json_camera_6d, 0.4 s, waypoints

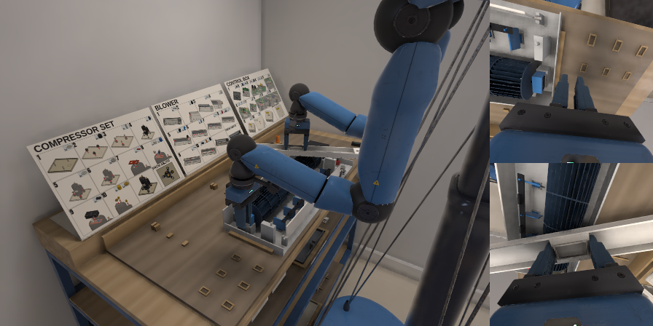R 204 -58 1219, 2 88 47, -99 -6 15, 63. L -4 164 860, 2 89 46, -56 39 -73, 16. Base. Camera 666, -2 -89 -46
{"right": {"position": [0.204, -0.058, 1.219], "rotation": [-0.163, 0.463, -0.871, -0.986, -0.060, 0.153], "gripper": 0.063}, "left": {"position": [-0.004, 0.164, 0.860], "rotation": [0.829, 0.242, -0.505, -0.559, 0.390, -0.732], "gripper": 0.016}, "base": [0.000, 0.000, 0.000]}

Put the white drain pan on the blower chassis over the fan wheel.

{"right": {"position": [0.204, -0.029, 1.165], "rotation": [0.262, 0.444, -0.857, -0.965, 0.132, -0.227], "gripper": 0.054}, "left": {"position": [-0.004, 0.164, 0.860], "rotation": [0.829, 0.242, -0.504, -0.559, 0.390, -0.732], "gripper": 0.016}, "base": [0.000, 0.000, 0.000]}
